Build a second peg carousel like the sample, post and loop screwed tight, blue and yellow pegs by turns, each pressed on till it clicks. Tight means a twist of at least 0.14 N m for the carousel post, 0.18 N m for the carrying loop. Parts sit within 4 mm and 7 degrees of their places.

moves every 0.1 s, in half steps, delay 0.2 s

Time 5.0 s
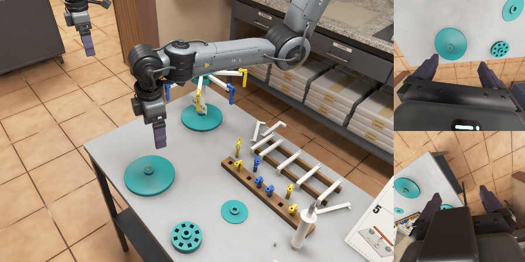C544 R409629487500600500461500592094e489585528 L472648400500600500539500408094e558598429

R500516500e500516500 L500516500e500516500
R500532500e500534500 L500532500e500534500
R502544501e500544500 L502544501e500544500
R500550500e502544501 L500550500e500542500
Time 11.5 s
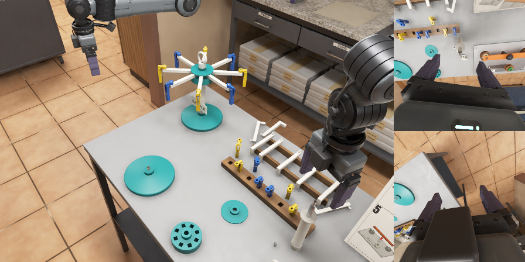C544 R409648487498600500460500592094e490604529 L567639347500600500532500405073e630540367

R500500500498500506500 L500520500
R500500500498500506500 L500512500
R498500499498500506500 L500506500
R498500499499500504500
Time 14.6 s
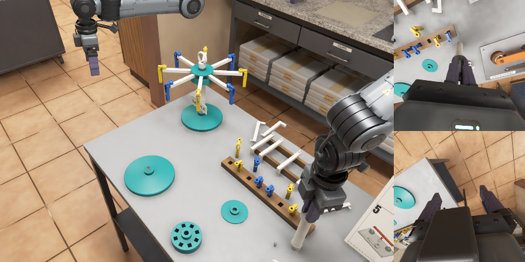C544 R408648487491600497460500592094e493607530 L567662347499600500516500401011e619540361

L495466503
L484454510
L453456525501496498500
L420464545500492500500
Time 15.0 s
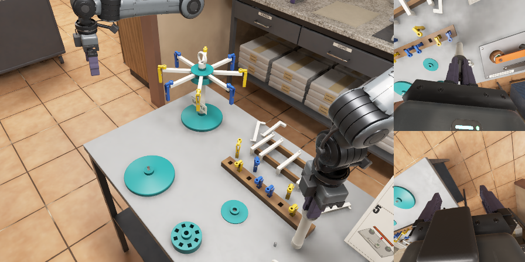C544 R408648487491600497460500592094e493607530 L567658347499600500516500401011e621540362

L402474556500492500500
L400480562500492500500
L395482562500490500500
L394484562500490500500
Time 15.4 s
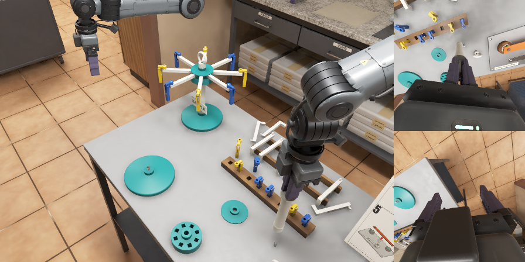C544 R408648487491600497460500592094e493607530 L549650357500600500522500402011e608540357

L395488562500490500500
L395488562502488501500e385504494
L394490562502488501500e382500502
L394490560500490500500e379498512
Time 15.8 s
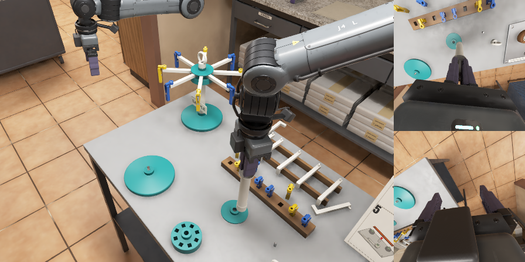C544 R408648487491600497460500592094e493607530 L526647371500600500529500404011e584542353

L395490562500490500500e383502521
L394492562499488502500
L394494562499488502500
L395496562500490500500
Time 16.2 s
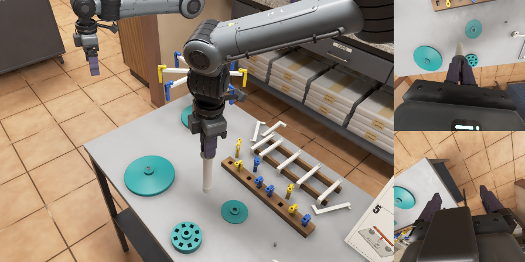C544 R408648487491600497460500592094e493606530 L502644384500600500538500407011e558542358

L395496562500490500500
L396500561499490502500e400506562
L404504556499492502500
L417506548499494502500
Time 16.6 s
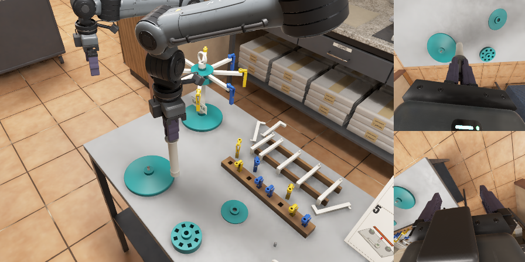C544 R408648487491600497460500592094e493606530 L481644396500600500544500410011e541544366

L445512531
L472518517
L492516506
L498510499
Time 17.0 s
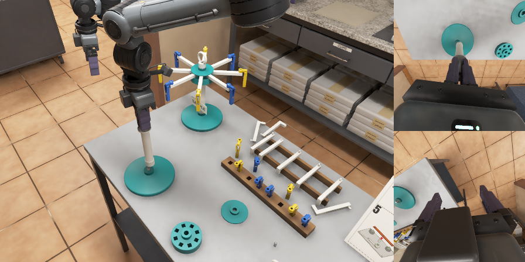C544 R408648487491600497460500592094e492607530 L463646406500600499549500413011e524547379

L501506498500498500500
hold
L500500500
hold
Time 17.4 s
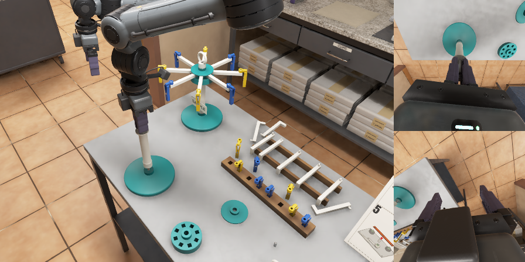C544 R408648487491600497460500592094e492607530 L463649407499600500549500413011e523548380

L500500500
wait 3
L500502500
L500506500
L498508499
L498508499
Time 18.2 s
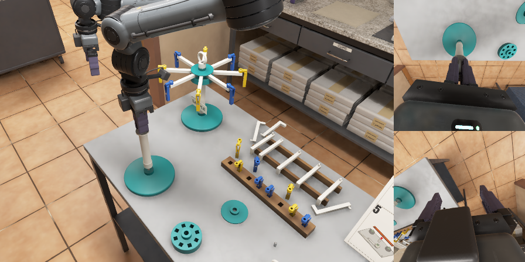C544 R408648487491600497460500592094e492607530 L463649407499600500549500413011e523549380

L500508500
L500508500
L500508500
L500508500
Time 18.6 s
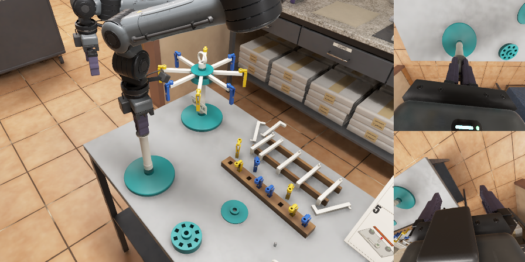C544 R408648487491600497460500592094e492607530 L463651407499600500549500413011e523550380

L500506500
hold
L500502500
hold
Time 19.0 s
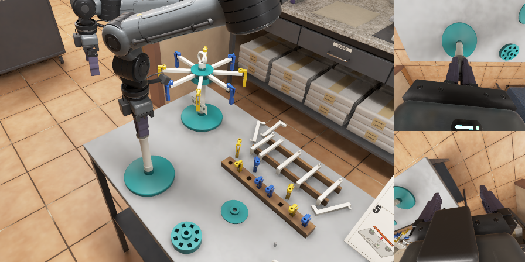C544 R408648487491600497460500592094e492607530 L462652407499600500549500413011e523551381

hold
L500502500500550500500e493486504
L500502500500600500500
L500502500500616500500
L500502500498616499500e484470512
L499502502498618499500
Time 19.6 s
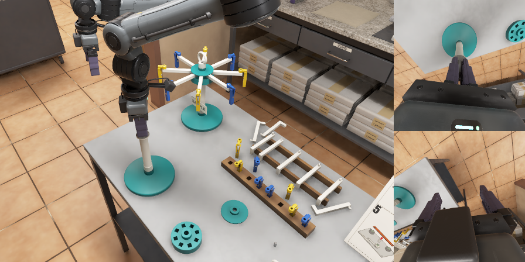C544 R408648487491600497460500592094e493607530 L462652406499600500493500400011e522547381

L500502500498618499500
L500502500498616499500e483470516
L499502502498616499500
L499502502498618499500
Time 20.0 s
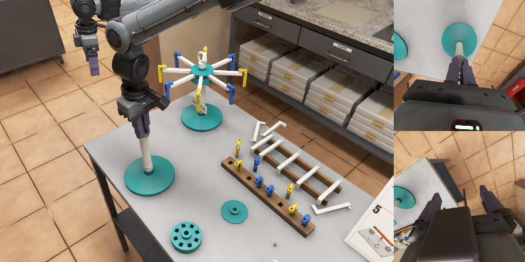C544 R408648487491600497460500592094e493607530 L462652406500600500418500443011e519540384

L501502502498618501500e492488506
L502502501498618501500e498500499
L499502502498618501500e498502499
L501502502498616501500e498500499
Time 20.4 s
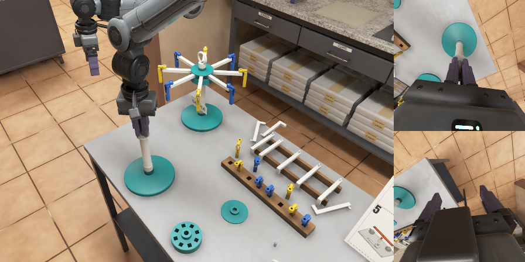C544 R408648487491600497460500592094e493606530 L462652406500600500404500529011e517537385

L502502501498616501500e501504496
L502504501499618502500e501498498
L502504501499618502500e501500502
L502502501499618502500e499502498
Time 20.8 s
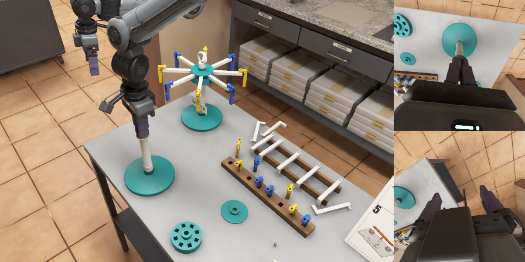C544 R408648487491600496460500592094e493607530 L462653406500600500452500587011e517537386

Re501500498 L502502501499618502500e502504499
L502504501499616502500e501498498
L502502501499616502500e501498496
L502504501500618500500e499504498
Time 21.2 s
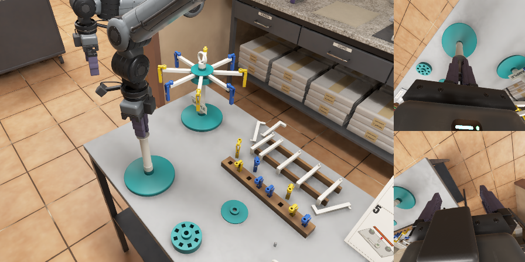C544 R408648487491600497461500592094e493607530 L462653407499600500548500588011e517536386

L502504501500618500500e501508496
L502504501500616500500
L502504501500618500500
L502504501500618500500
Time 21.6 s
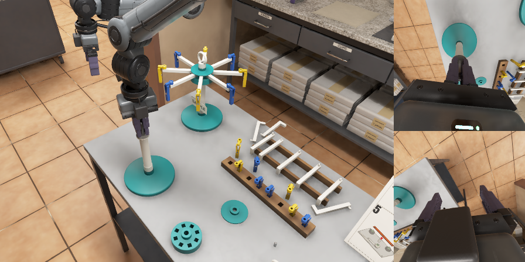C544 R408648487491600497460500592094e493607530 L462653407500600500598500518011e517535386

L500504500500608500515
L500504500500568500509
hold
hold
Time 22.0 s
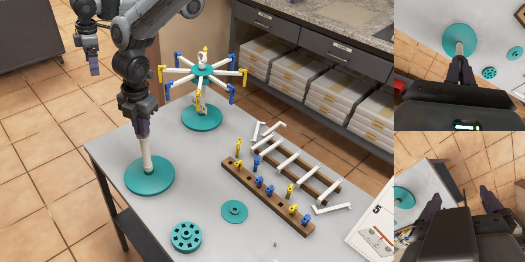C544 R408648487491600497460500592094e493607530 L462653407500600500585500447011e514530390

hold
L500498500499500502500
L500498500499492502500
L500500500500452500500
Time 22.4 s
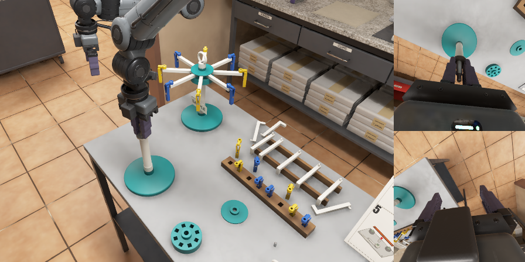C544 R408648487491600497460500592094e493607530 L462653407500600500584500446020e514530390

L499502502500412500500e517542470
L500500500500394500500
L501500496500390500500
L498500499500390500500
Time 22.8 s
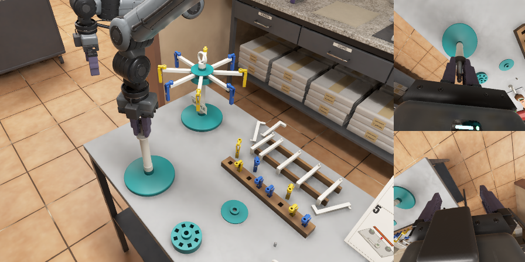C544 R408648487491600497460500592094e493607530 L463653407499600500600501498020e517537386

L500502500500390500500
L500500500500388500500
L500500500500388500500
L500500500500390500500
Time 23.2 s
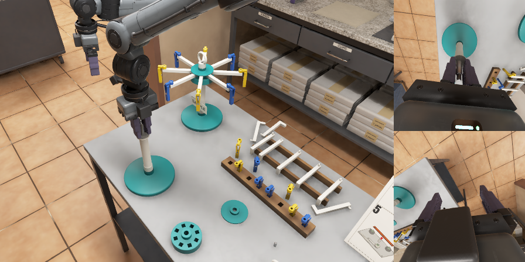C544 R408648487491600497460500592094e493607530 L462653406499600500575501566020e519542383

L500500500500390500500
L500500500500390500500
L499502502499390502500e509520497
L500502500499390502500
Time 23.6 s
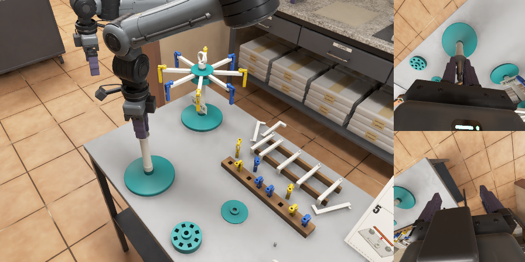C544 R408648487491600497460500592094e493607530 L462653407500600500500500600020e522548381

L500500500500388500500e507516498
L500500500502388501500
L500500500500390500500
L500500500500390500500
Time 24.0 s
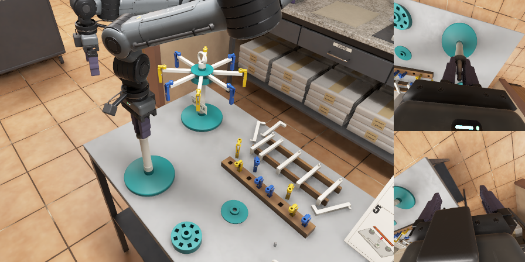C544 R408648487491600497460500592094e493607530 L462653407499600500419500558020e524554381

L499500502500390500500
L500500500500390500500e506518502
L500500500500390500500e502504501
L500500500500390500500e500496500
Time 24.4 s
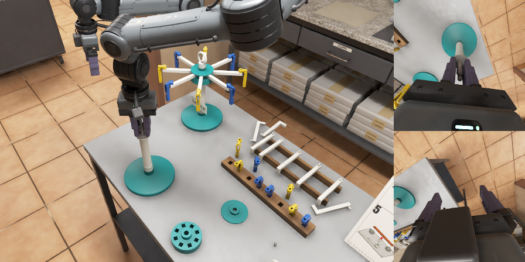C544 R408648487491600497460500592094e493607530 L462653407500600499402499478020e526559381

L500500500500388500500e500496500
L500500500502388501500e500500500
L500500500502398501480
L500500500500434500500e502506501
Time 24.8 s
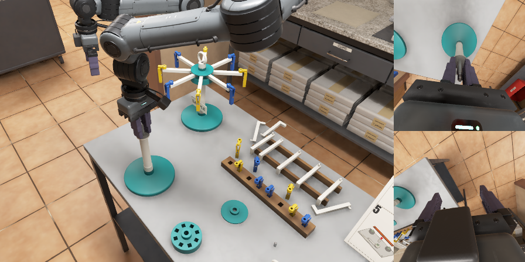C544 R408648487491600497460500592094e493606530 L462653407500600500452499413020e526559381

L500502500500474500500
L500500500500494500500
L500500500e498492499
hold
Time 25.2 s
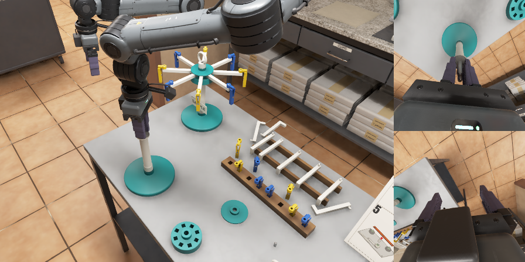C544 R408648487491600497460500592094e493607530 L462653406500600500480500402011e526560381

hold
hold
hold
L500500500500548500500
L500500500500594500500
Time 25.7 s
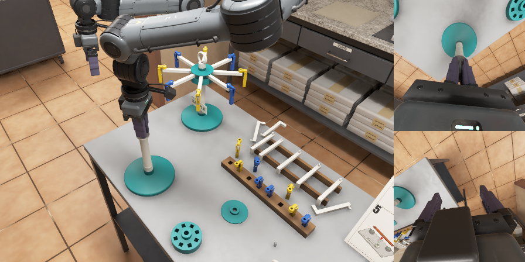C544 R408648487491600497460500592094e493607530 L462653406500600500480500402011e526559381

L499500502500610500500
L499500502500610500500
L499500502500610500500e491472502
L499500502500612500500
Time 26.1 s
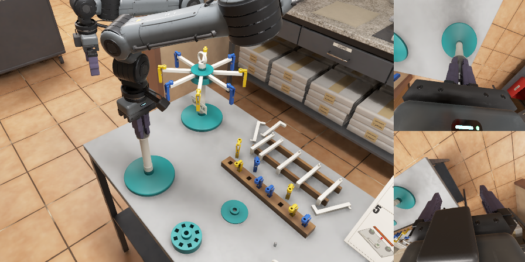C544 R408648487491600497460500592094e493607530 L462653406500600500417500443011e524555381

L499500502498612499500
L501500502499612502500
L502500501500610500500e488470505
L499500502498612499500
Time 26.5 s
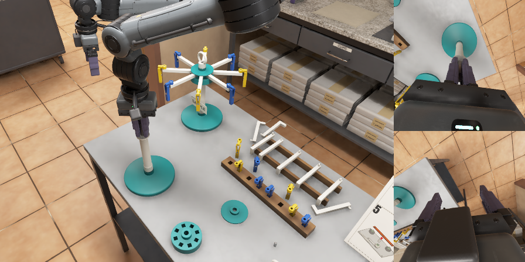C544 R408648487491600497460500592094e493606530 L462653406500600500401500514011e523551381

L501500502499612502500
L502500501499612502500
L502500501498612501500e484468512
L502500501499612502500
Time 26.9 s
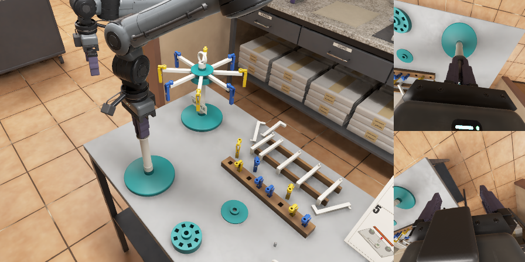C544 R408648487491600497460500592094e493607530 L462653406500600500455500589011e520543383

L500500500499610502500e492480506
L502500501499610502500e498496499
Re500500500 L502500501499612502500e500498500
L500500500500612500500e498502499
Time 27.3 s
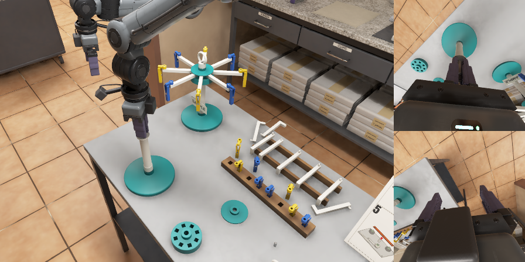C544 R408648487491600497460500592094e493606530 L462653407500600500537500593011e518539385

L500500500500610500500e505506497
L500500500500610500500e502504499
L502500501500612500500
L500500500500612500500e491482510
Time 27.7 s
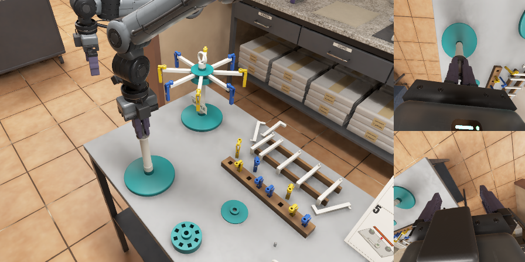C544 R408648487491600497460500592094e493606530 L462653407500600500594500534011e518539385

L500500500500610500500
L502500501500602500514
L500500500500564500509
L500500500500522500500
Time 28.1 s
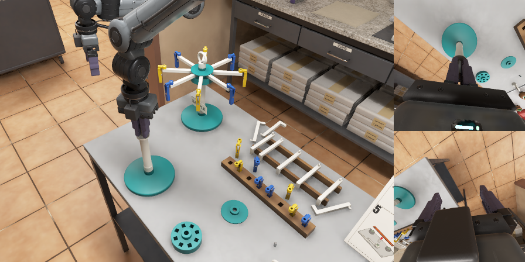C544 R408648487491600497460500592094e493606530 L462653407500600500589500454011e516534388

hold
hold
hold
L500500500500492500500
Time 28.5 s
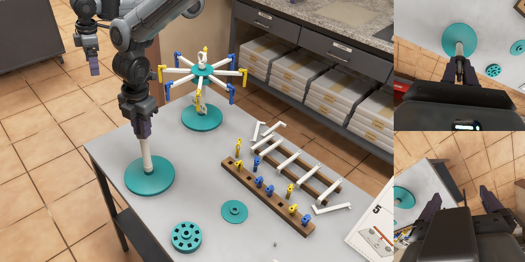C544 R408648487491600497460500592094e493606530 L462653407500600500584500446020e515534388

L500500500500454500500
L500500500500412500500
L501500498500392500500
L500500500500390500500
